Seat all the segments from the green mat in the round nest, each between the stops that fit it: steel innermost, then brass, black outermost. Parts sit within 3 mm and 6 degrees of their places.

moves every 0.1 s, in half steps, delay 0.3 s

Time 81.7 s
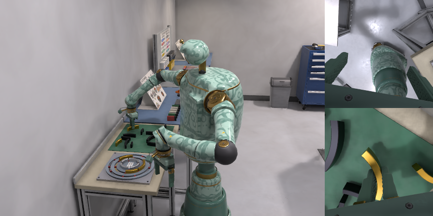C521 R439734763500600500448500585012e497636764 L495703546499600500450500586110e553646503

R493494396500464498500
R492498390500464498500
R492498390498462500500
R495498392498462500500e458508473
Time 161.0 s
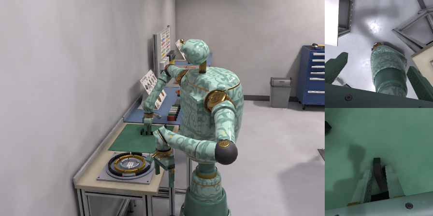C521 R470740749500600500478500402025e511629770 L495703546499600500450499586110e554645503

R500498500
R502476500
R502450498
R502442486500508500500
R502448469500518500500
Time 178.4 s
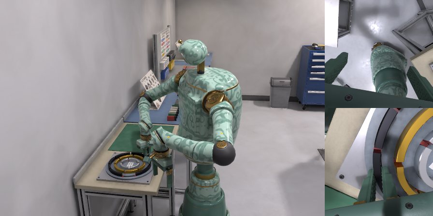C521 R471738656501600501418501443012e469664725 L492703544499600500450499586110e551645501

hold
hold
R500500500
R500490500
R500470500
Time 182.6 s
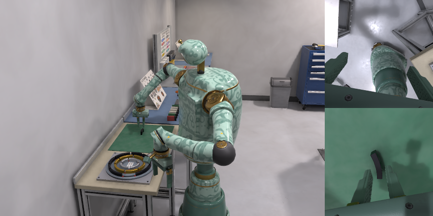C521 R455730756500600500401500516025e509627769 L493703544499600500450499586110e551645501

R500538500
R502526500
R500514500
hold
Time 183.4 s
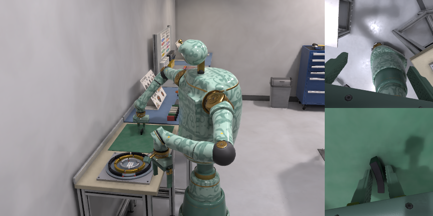C521 R456741756501600500401501515025e504633767 L493703544499600500450499586110e551645501

hold
R502494500
R502472500
R500446498500498500500
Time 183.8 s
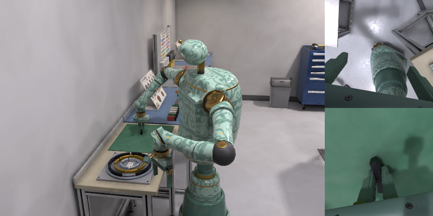C521 R456741756500600500401500515012e504633767 L493703544499600500450499586110e551645501

R500440484500490500500
R500450464500482498500
R496468436500472498500
R493480414500466500500
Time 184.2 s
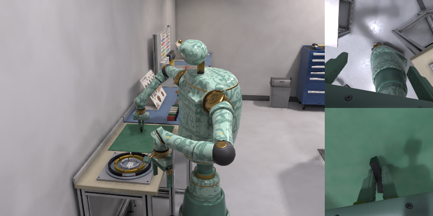C521 R456734755500600500401499514012e507630768 L492703544499600500450499586110e551645501

R493492396500464500500
R494498386500464500500
R494500384500462500500
R494498384498462500500e446536474
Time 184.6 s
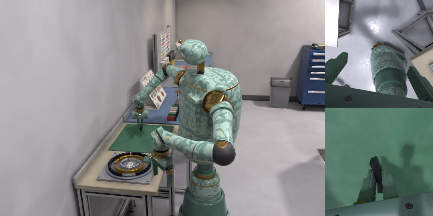C521 R455728741500600501400500493012e507628768 L492703544499600500450500586110e551645501

R494498384498462500500e441540467
R492498384500464500500e437544460
R496502386500464498500e436548452
R492498384498462500500e433542444
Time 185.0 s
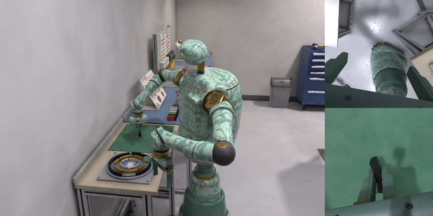C521 R454728717500600500406500466012e498636764 L492703544499600500450500586110e551645501

R494498384498462500500
R494498384500464502500
R494498384500464502500
R494498386500464500500
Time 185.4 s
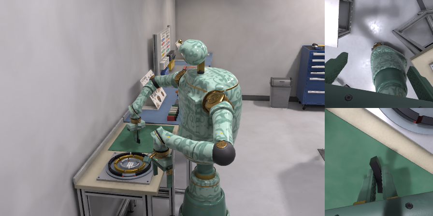C521 R452728692500600500419500442012e484645754 L492703544499600500450500586110e551645501

R494498386500464500500
R494498384498462500500
R494498384498462500500
R494496386500464500500
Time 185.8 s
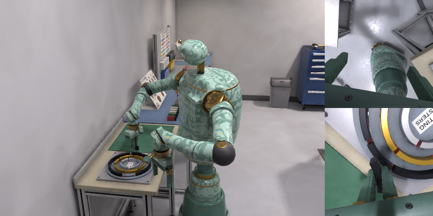C521 R451728668500600500437500423012e471653738 L492703544499600500450500586110e551646501

R494498386500464502500
R494498384498462502500
R494498384498462500500
R494496388498464500500
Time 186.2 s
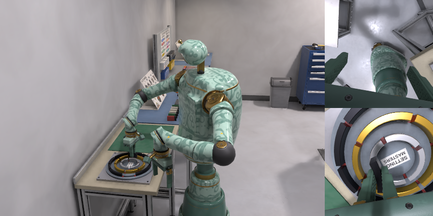C521 R449728641500600501463501407012e460658711 L492703544499600500450500586110e551646501

R494496400498464502500
R494500416498464502500
R497508440498472502500
R498518464498480500500
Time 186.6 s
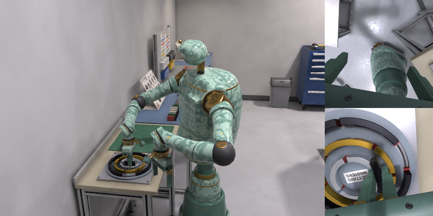C521 R448728618501600500490501401012e459660688 L492703544499600500450500586110e551646501

R498530484498490500500
R500538496
R498526502
R500508502
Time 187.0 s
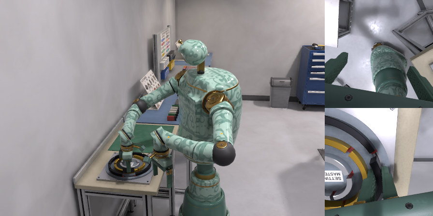C521 R448730608500600500505500400012e461661679 L493703544499600500450499586110e551646501

hold
hold
hold
hold
R500500502
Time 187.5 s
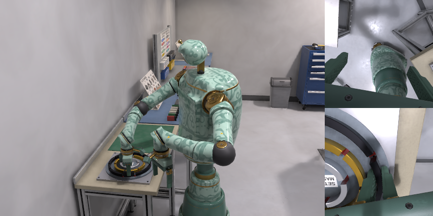C521 R448735608500600500505500400012e462664678 L493703544499600500450499586110e551646501

R500504502502498500500
R500508500
R502510500
R502512500
R500512500
R500506500
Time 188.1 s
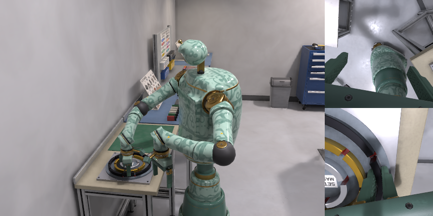C521 R447736608500600501506500400012e463665677 L493703544499600500450499586110e551646501

hold
hold
R502500500500500498513
hold
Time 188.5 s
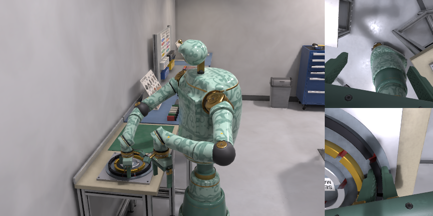C521 R448738608500600501506501400012e464666677 L492703544499600500450499586110e551646501

R500500502
hold
R500488502
R500468502
R500450500
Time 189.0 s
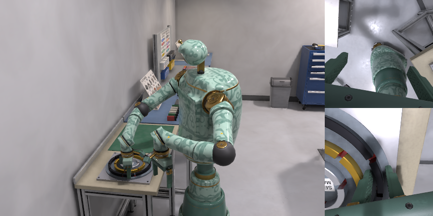C521 R448738608501600500506500400025e464666677 L493703544499600500450499586110e551646501

R500440500
R503440508
R503446524
R504454548500500500500
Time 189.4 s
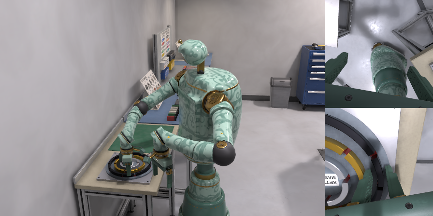C521 R448733609501600500506500400025e462663678 L492703544499600500450499586110e551646501

R505462576
R506472596
R507480608
R508486614
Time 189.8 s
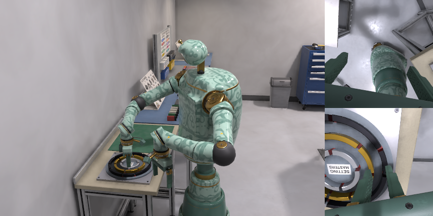C521 R448720615500600500506500400025e457656689 L492703544499600500450499586110e551646501

R508494616
R510500616
R510502616
R510502616
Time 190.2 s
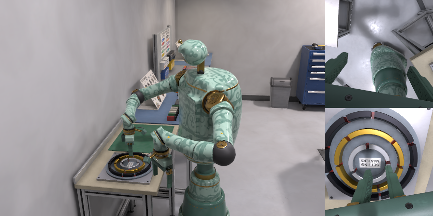C521 R449716635500600500506500400025e457654707 L492703544499600500450499586110e551646501

R508500614
R508500614
R508500614
R510502616
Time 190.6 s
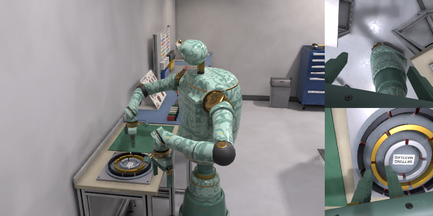C521 R451716658500600500506500400025e465651729 L493703544499600500450499586110e551646501

R508500614
R507500606
R507500592
R505498572500500502500
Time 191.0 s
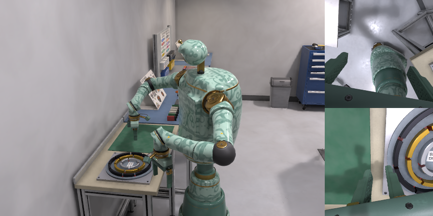C521 R452716682501600500506500400025e478646749 L493703544499600500450499586110e551645501

R504498548
R503500528
hold
hold
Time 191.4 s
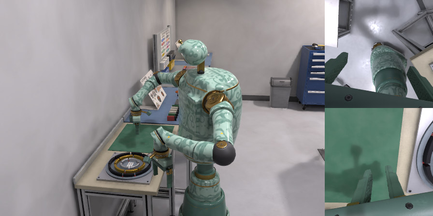C521 R454716703500600500506500400025e492638761 L493703544499600500450499586110e551646501

hold
hold
hold
hold
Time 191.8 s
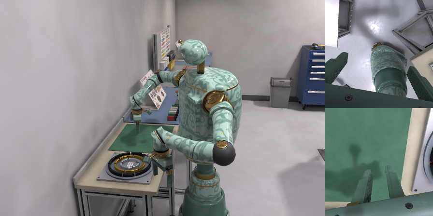C521 R454716705500600500506500400025e493637762 L493703544499600500450499586110e551646501

hold
hold
hold
hold
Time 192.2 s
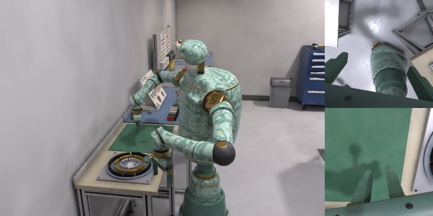C521 R454716705500600500506500400025e493638762 L493703544499600500450499586110e551646501

hold
hold
